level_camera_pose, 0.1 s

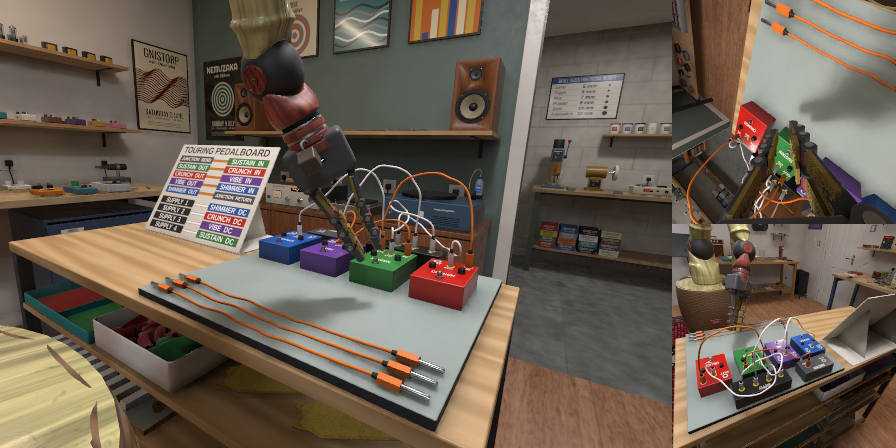R 50 134 524, 49 85 17, -87 49 7, 18. Camera 253, 1 20 98, 100 -4 0
R513534381549585517413549507018

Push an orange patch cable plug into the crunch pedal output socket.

R513534375541590512411543485018
